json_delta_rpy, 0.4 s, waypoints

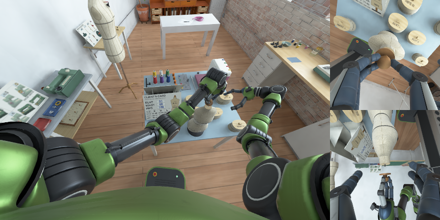R 606 -396 469, -18 80 -57, -98 -22 0, 104, tips 0 -61 146, 12 60 146, -12 60 147. L 583 -258 490, -1 3 -100, 53 -85 -3, 20, tips 0 19 145, 12 -18 146, -12 -19 146. Base. Camera 104 1 1096, 52 5 -85, 9 -100 0

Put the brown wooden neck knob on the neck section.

{"right": {"position": {"x": -0.1, "y": 0.8, "z": 0.3}, "rotation": {"roll": -0.1, "pitch": 0.0, "yaw": 0.0}, "thumb": {"thumb_x": 0.0, "thumb_y": 0.0, "thumb_z": -0.1}, "index": {"index_x": 0.0, "index_y": -0.5, "index_z": 0.6}, "middle": {"middle_x": 0.0, "middle_y": -0.2, "middle_z": -0.1}}, "left": {"position": {"x": -0.5, "y": -12.1, "z": -16.8}, "rotation": {"roll": -0.3, "pitch": -0.3, "yaw": 0.0}, "grip": 0.04, "thumb": {"thumb_x": 0.0, "thumb_y": -13.7, "thumb_z": -5.6}, "index": {"index_x": 0.0, "index_y": 12.8, "index_z": -4.8}, "middle": {"middle_x": 0.0, "middle_y": 11.7, "middle_z": -4.0}}, "base": {"forward": 0.1, "left": -0.1, "turn_left": 0.0}}
